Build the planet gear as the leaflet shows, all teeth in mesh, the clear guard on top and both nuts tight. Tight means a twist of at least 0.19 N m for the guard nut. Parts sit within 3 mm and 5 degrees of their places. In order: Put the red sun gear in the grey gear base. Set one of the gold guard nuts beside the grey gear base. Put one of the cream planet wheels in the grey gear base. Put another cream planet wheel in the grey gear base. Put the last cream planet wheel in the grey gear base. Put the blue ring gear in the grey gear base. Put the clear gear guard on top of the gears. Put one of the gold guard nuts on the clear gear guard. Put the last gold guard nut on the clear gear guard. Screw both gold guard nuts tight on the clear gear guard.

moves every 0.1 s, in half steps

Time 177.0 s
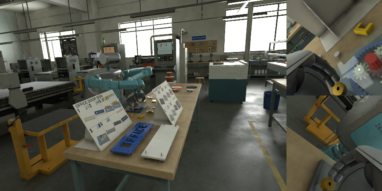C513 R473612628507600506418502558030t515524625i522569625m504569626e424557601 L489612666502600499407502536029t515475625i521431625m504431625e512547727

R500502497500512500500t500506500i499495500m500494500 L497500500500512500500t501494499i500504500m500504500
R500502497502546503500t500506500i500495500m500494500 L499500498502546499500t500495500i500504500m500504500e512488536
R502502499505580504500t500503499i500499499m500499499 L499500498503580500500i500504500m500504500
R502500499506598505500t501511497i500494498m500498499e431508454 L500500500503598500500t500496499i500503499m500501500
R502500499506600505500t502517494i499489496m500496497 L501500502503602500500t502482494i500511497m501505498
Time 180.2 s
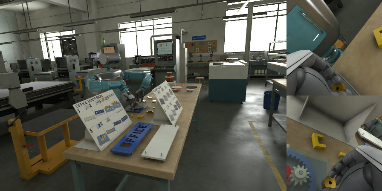C513 R472613627506600506566500425017t515531624i521564625m504561624e404556588 L488612666503600499582498442017t517469624i521437625m504437625e509557718

R500500497500482500500t500499500i500501500m500501500 L494498499500482500500t500501500i500499500m500499500e507494512
R500500497496446498500t500499500i500501500m500502500 L496498498498446501500t500501500m500498500
R500500497495414496500t500499500i500502500m500503500e422494475 L498500497498414501500t500501500i500498500m500497500e533500565
R500500497494402495500t500499499i500503500m500503500 L499500498498402501500t500501500i500498500m500497500
R500500497494402495500t500498499i500503500m500503500 L499500498497402502500t500502500i500497500m500497500e531494584
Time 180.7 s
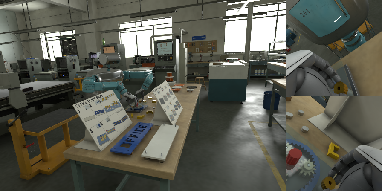C513 R472612627506600506595496469024t515527624i521567625m504564624e391555583 L488612666503600500600497492024t516473625i522434625m504434625e514557730

R500500497495410496500i500501500e456480495 L499500498497410502500t500501499i500499500
R502500499496420495500t500498500m500503500 L500498500497420502500
R502500499496426495500t500498501m500503501 L500498500497426502500
R502500499496430495500 L500500500498430501500
R502500499496432495500e514496502 L500500500498432501500e503470545
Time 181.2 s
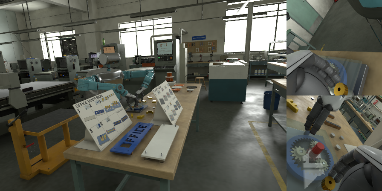C513 R472612626506600505591493541029t515525624i521568625m504568625e384551582 L488612665503600500579498562028t516475624i522433625m504432625e518553747

R502500499495434496500i500501500m500501500 L500500500498434501500t501499500
R503498500495434496500 L498498501498434501500e496446525
R501500504498434497500 L498500501498434501500e491436511
R500500503496434495500 L501500502498436501500e488436504
R500500503495436496500 L500500503498438501500
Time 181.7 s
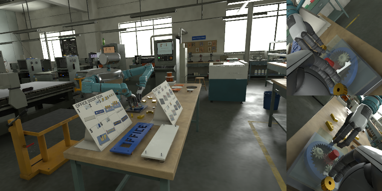C513 R473612626507600505551492585030t515524624i521569625m504569625e392556584 L488612665503600500530499595027t517475624i522433625m504432625e516539753

R501502502495436496500 L498500501498436501500t500499500
R502502499495432496500 L502500499498430501500t499500500i500499500m500499500
R500500500495420496500e570504525 L502500499497418500500t499501500
R500500503492406496500 L502498499497404500500i500498500
R500500503491400494500 L502498499496398501500e490512425
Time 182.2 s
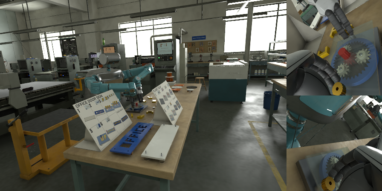C513 R473612627507600506493495600030t515524624i521569625m504569625e408559590 L488612666502600500470500595028t516475624i522432625m504432625e517541747

R498500501491400494500 L502500499496398501500m500499500
R500500500491400494500e573486549 L499500498497398500500e472506401
R500500500492412496500 L497500500500410500500
R500500500496448498500 L498500501502448499500
R500500500497482500500 L500502500502482499500
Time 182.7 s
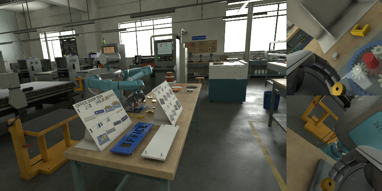C513 R473612627507600506420502561030t515524624i521569625m504569625e424558600 L488612666502600499408502540029t516475624i522431625m504431625e512543727

hold
hold
R500502500500504500500t500504500i500498500m500497500 L500500503500504500500t499497500i500503500m500503500
R499502498501514502500t500506500i500497500m500496500 L500500503500514500500i500504500m500504500
R499502498502546503500m500496500 L500500500502546499500t499497500m500504500e514488539
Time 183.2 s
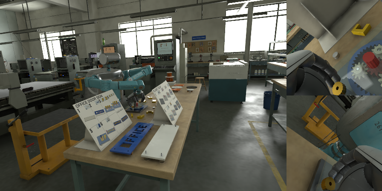C513 R473612627507600506421502561025t515527624i521568625m504567625e423558600 L488612666502600499409502541025t515473624i522433625m504433625e512543727

R500500500505580504500t500501500i500497500m500496500 L502500499503580500500t500497500i500504500m500504500
R500500500506596505500t501499500i500497501e431504454 L500500500503598500500
R500500497508600507500i500497500 L500500500502600499500t500501500i499499500m500499500e521492593
R500502497509600506500t501506499i500499500 L500500500502600499500t501489497i499506498m501502499
R500500497508596504500t501515496i500493498m500497499 L500500500503598500500t502477492i499514495m501506497
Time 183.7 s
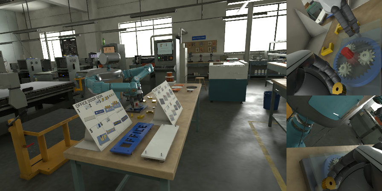C513 R473612627506600505482496598022t515527625i521565626m504563625e407559589 L488612666503600500460501592022t515472624i521435625m504436625e516541748

R500500497505584504500t502522493i499488496m500494498 L500500500501584502500t503470488i499520492m501510496e495468531
R500500500505570504500e440488479 L502498499500568503500t502473489i499517493
R500500500507562502500t503517495i499487496 L503496498500560500500t500474490i499517494m500510497
R500498500507560502500t503516495i499489496 L504496495500560500500t500475491i500516495m500509497e506522501
R502500499504562502500t503515496i499490497 L502498493500562500500t499477491i500514495m500508497e518570507
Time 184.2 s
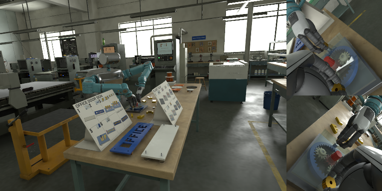C513 R472613626506600505550492586016t514532624i521564625m504561625e391557584 L487612666503600500527499596015t518468623i520439624m504438624e516537752

R502500499504564502500t503513496i500492497m501497499e466460495 L502498496501564502500t497480493i500511496m500505498e517592500
R500500497505564504500t503512497i500492498 L502498496500566500500t496486496i499506498m500503499e511582487
R500500497505564504500t503511497i500493498m500499499 L501498494500566500500t495489496i499504498m501502499
R499500498505562504500e488478501 L501498494501564502500t495491497i499503499m501501499
R498500501506564505500t502510498i499493498m500499500e488514497 L501498494501566502500t494492497i500502499
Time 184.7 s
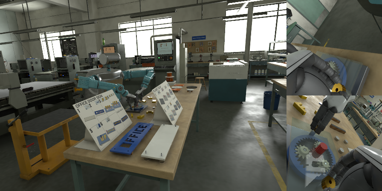C513 R472613626506600505591493540017t513531624i522565625m504561624e385547583 L487612666503600500580498560017t519470624i521439624m504438624e518554748

R498500501506572505500t505510498e494548495 L500498493502572499500t494489497i500504499m500502499
R500500500505580504500t508509498e508552497 L500498493502578499500t495485496i499507498m500504499
R500500500507590502500t511507498i499495498 L498498494502588499500t496481494i499509497m500505498
R500500503508598504500t511505499i499496499 L498498494503596500500t496482494
R499498506509600506500t508503500i500498500m500501500 L495498494503600500500t495484494e462492407
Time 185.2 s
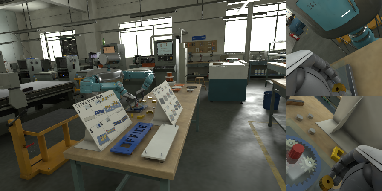C513 R472613625506600506594497466013t506534623i521564625m504560625e390556583 L488612667503600500599497490016t518469624i521439625m504438624e514558730

R500498510509600506500t510497502i500498501m500502501 L495498494501600502500t495485495i499508497m500504499e458482412
R501496512505574504500t513495503 L494496495500574500500t494485495
R499502496496468498500t513497501 L498500501500466500500
Rt511501500m500501500
Li500508498
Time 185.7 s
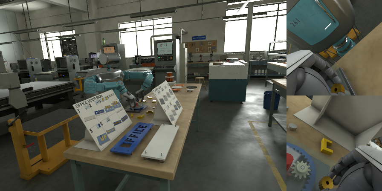C513 R472612625507600506584498446021t518527625i521564626m504562625e395558584 L488612667503600500595497469017t513469624i521439624m504436625e512557725

Rt503505499i500497499 Lt500485495i500507498m501507497
Rt502506499
Rt501507499
R502502499500498503500t500501499i500504499m500506500 Lt500493498i500503499m500503499
R500502500498494501500t499499499i500505499m500507500 L495498496500496500500t499500500i500501500m499500500
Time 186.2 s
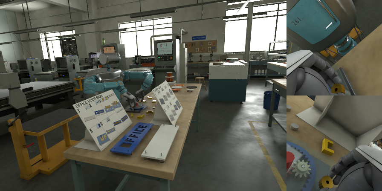C513 R472613625506600506585499447022t519527625i521564626m504564625e395558584 L488612667503600500595497469017t514470624i522440624m505436625e512557725

R501500502499472498500t499498499i500506499e479492495 L495500496500472500500t500501500i500499500m500499500
R502500503498434497500t498499499i500503500 L494500495497432500500t499501500i500498500m500498500
R502498503494410495500t498499500 L495500496496408501500t500501500i500498500m500497500
R500498503494406495500t498499500e455474493 L498498497497406502500t500501499i500498499m500497500e525490581
R500500503495410494500t498499500e480448500 L499498498497412502500t500501499i500497500m500497500
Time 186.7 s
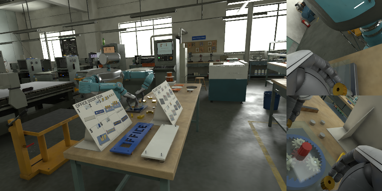C513 R472613626504600505600495503029t517525624i521569625m504569625e385554582 L487612666504600500596496526025t513475624i522437624m504433625e517556739

R502498499495422494500 L499498498498420501500
R503498498495430494500e504482502 L499498498497428502500t501500500
R503500500496434495500t499499501 L500498497497432502500
R501500502496432495500 L500500500498434501500e499454533
R500500503496430495500 L500502500497432500500
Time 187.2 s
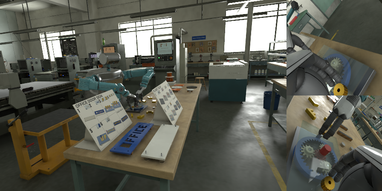C513 R472612626506600505581492559031t515524624i521569625m504569625e387551583 L488612665503600500563498577028t513476624i522434625m504431625e518548751

R501500502496430495500 L500500500497432500500e490432510
R501500502495432496500 L498498501498432501500t500499500
R500500503495434496500 L500500500498434501500
R498500501495434496500e551510515 L500500500498434501500t501500500i500498500
R500500500494424495500 L502500499497422500500
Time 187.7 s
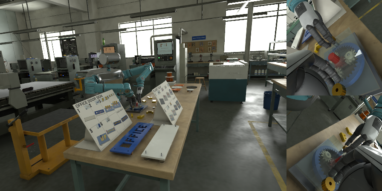C513 R472612627507600505525493597031t515524625i521569625m504569625e398558585 L488612666503600501502499600028t513475624i522434625m504431625e516539752

R500500500494410495500 L502500499496408501500t501500501i499498501
R501502502494402495500e586500539 L502500499496400501500i499498501e494516435
R501502502491398494500 L500498500497396500500t501500500m500499500
R500500500490396493500 L500498500496394498500e474506400
R500500500491398494500 L500500500496398498500
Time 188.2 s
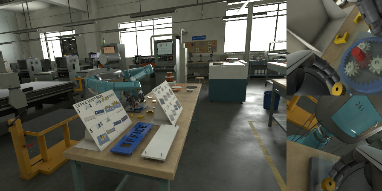C513 R473612627508599507440500580031t515524625i521569625m504569625e418558596 L488612666502600499423502564029t515475624i521431626m504431625e514543734

R500500500493430498500 L498500501499430498500
L498500501502470499500
hold
R500500500499500498500
L500502500
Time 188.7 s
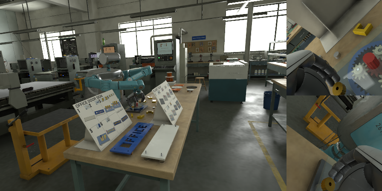C513 R473612627508599507418502558031t515524625i521569625m504569625e424558600 L488612666503600500407503537030t515475624i521431626m504430625e511545726

Rt500504499m500498500 Li500503500m500501501
R500502497500504500500t500507499i500496500m500495500 L500502500500502500500t500496501i500506500m500504501
R500502497500508500500t500506500m500495500 L502500499500508500500i500506500m500505500
R499502498502538503500t500504500m500495500e480498483 L502500499503538500500t500496500m500506499e513488535
R500502500506574505500t500498500i500496500 L501500502503574500500t500498499i500503499m500501499
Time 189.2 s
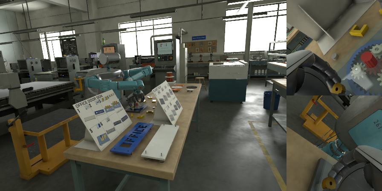C513 R473613627508599506426502567022t515529625i521566625m504564625e422558599 L488612665503600500412503547021t515472625i521436626m504435625e512544728

R500500500506596505500t501504499i500499500m500499500 L498500501503596500500t501493498i500506498m500502499e527486592
R500500500508600507500t502516495i499492498m500496498 L500500500503602500500t501487496i500509497m500503499
R499502498509600506500t503522493i499488496m500494497e415502455 L500500500503602500500t501480493i499514495m500506498
R499502498509600506500t503519493 L501500502503602500500t501479493i499514495
R499500498508588504500t503519494i499488496m500494498 L500500500503588500500t501479493i499515495m500506498e498470538
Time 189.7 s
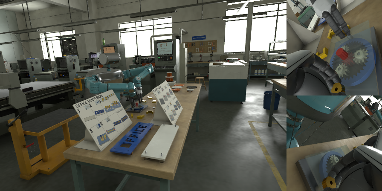C513 R473613626507600505507494600017t514532623i521565625m504562625e402559587 L487613666503600501483499599018t516470624i521438625m504437624e517541750

R500500500506572505500 L502500499501572502500e491460511
R500500500505562504500t503516495m501495498 L503500498501562502500t501480493i500513495m500505498
R502500499505560504500t503513496i500490497m501496498 L505500496500560500500t500483494i500510496e500504497
R502500499507560502500t502510497i500492498m500497499e459478491 L504500495500560500500t499484495i499509497e512552503
R502500499505562504500t502512497i500491498 L504498495501562502500t498485496i499508498m501503499e517582503
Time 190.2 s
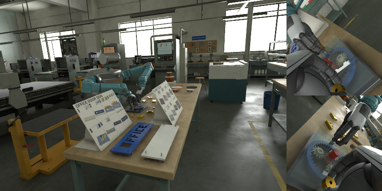C513 R472613626506600506562492578017t515531624i521565625m504562625e389555583 L487613666504600500542498591016t518470624i521440624m504439624e517540752

R500500497505562504500i499492498e474452499 L504498495501564502500t497485496i499507498
R500502497505562504500t502514496i499490497 L501500494501564502500t497486496m500502500
R499502498505562504500m501496499e486470501 L501500494502564499500t496487496i500506498m500501500
R500502500506562505500t502511497i499491497m501497499e492506499 L502498493502564499500t496487496
R499502498506568505500t504508498i500494498m500499499e491542494 L501498492503568500500t496488496i500505498
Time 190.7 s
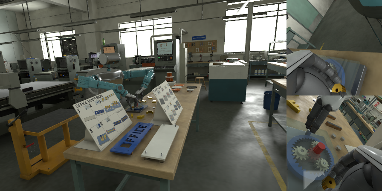C513 R472613626506600505592492537017t512532624i521565625m504561625e385547583 L487613666504600500581497558017t518471624i521440625m504438624e518553745

R499502498506576505500t507508498e498556494 L501498492503576500500t495489497
R499502498508586504500t506508498m500499500 L498500494503584500500t496489497i499505499m500502499
R498500501508594504500t508509498m500499500 L496498495503594500500i499506499
R498500504508600507500i499493498 L496498495503600500500t495487496e464506410
R499500506508602507500t510508499m500498500 L495500494503602500500t495488497e458490412
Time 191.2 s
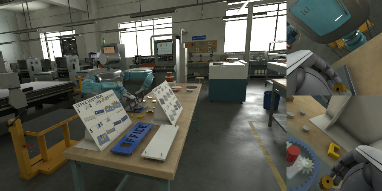C513 R472613625505600507589498455010t505537622i522563625m504560624e392556584 L488612666504600500597496477017t517471624i522439625m504438624e513557726

R500498510506584505500t511494503i499499501m500502501 L492498493503584500500t495489497m500502500e461488427
R500500500500500500500t512491503m500503501 L500500500500500500500i499507498
Rt514492503
Rt512498501i500498500
Lt499490497i500506498m500504498
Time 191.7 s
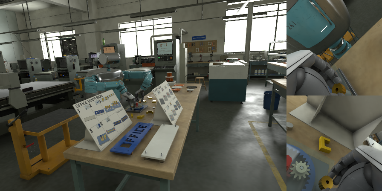C513 R471613625506600507580499440022t518526625i521563626m504562625e397557585 L488612667504600500591496460018t513471624i521439625m504437625e511556722

Rt504503499
Rt501504499m500501500 Lt500490497
R500502500500498500500t499498499i501505499m500506500 L498500497500498500500t500495499i499502499m500502499
R500502500500494500500t498497499i501507499m500507500 L495498496500494500500t499500500i499500500m500500501
R503500500499468498500t497496499i501507499e476494495 L495498496498468501500t500501500i500499500m500499500
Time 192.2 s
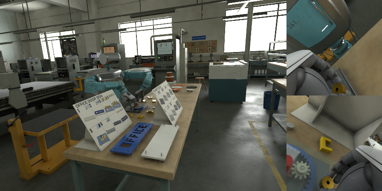C513 R472613626506600507581500441027t520525624i521567625m504567625e396557585 L488612667504600500592496461019t514472624i521438625m504437625e511556722

R503500500495430496500t496497499i500503500 L495500496496428501500t500501500i500498500m500498500
R501500502494408492500t496498500 L495500496496406501500t500501500i500498500m500497500e531496579
R502500506495406494500t497501500i499501500e449480491 L496498498497408502500t500502500i500497500m500496500
R504498509495412494500t498507499i499497499m501499500 L499498498497414502500t501503500i500494500m500496500
R504500502495422494500t500514497i499493498m501497499 L500500500497422502500e514482564
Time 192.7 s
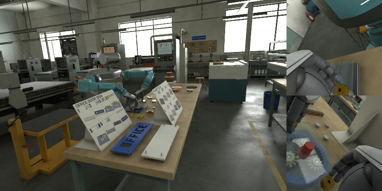C513 R472613626505600506599494511030t516525624i521570625m504569625e384553582 L487612665504600500594496534029t513477625i522433626m504432625e517554740

R502500499498428494500t501517496i500491498m500495498 L499500498496428501500t502501500
R500500500496432495500t500510498i500495499m500497499 L500500497497430500500t501499500
R501500502495432494500t500501501i500499501m500500501e518508501 L502500499498432501500e499456536
R501500502495430494500t500496501i500501500m500502501 L501500502496432501500t501498500
R501500502496430495500t500496501i500502500m500503501 L501498502496430501500
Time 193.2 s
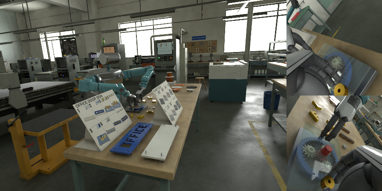C513 R473612626506600506573491568022t516530623i521567625m504566624e387554583 L488612665505600500554497584032t514477625i522430626m504431625e517544751

R500500503496432495500t500499500i500499500m500500501 L498500501497432502500
R501500502496434495500t500498501i500500501m500502501 L498500501498436501500e496484501
R501500502495434496500t500498500 L498500501498436501500
R501500502494426495500t500498500e561506520 L502500499497426500500
R498502501492414493500t500497500i500501500m500501500 L502500499496412501500
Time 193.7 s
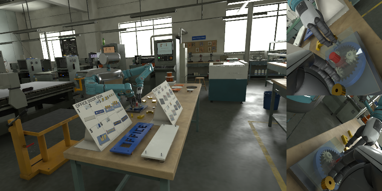C513 R473612626506600507525492596027t515527624i521568625m504568625e400560586 L487613665504600501503499600030t515476625i522430626m504431625e517541751

R497500500492406493500m500501500 L500498497494402499500
R498500501492400493500e585496542 L502498499494396499500e489516421
R500500500492394493500 L502498499494394499500
R500500500491392491500 L500500500494392499500e470512398
R498500501491414494500 L498502501497412500500
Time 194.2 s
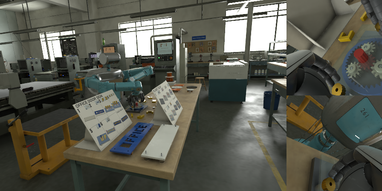C513 R473612627507599509432499573030t515525624i521569625m504569625e420559598 L488612665503600499417503555030t515476625i522430626m504431625e514545731

R500500500493456498500 L498500501500454497500
R502500499497486500500 L498500501502486499500
hold
hold
R497502500500504500500t500504500i500495500m500495500 L500504500500504500500t500494500i500505500m500505500
